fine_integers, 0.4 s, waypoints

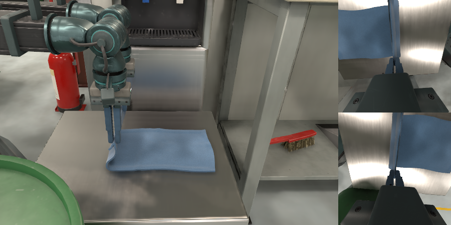R 350 -541 528, -2 1 -100, 70 -71 -2, 5. L 455 -437 528, 0 0 -100, -71 71 0, 5. Camera 56 -971 909, 64 57 -52, 68 -74 3
34984,-54102,52841,-28878,-11915,170,456,45517,-43712,52844,-12036,28974,-1,453

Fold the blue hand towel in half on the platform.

37750,-56979,52842,-28918,-11932,69,495,48284,-46526,52855,-12034,28960,-18,476
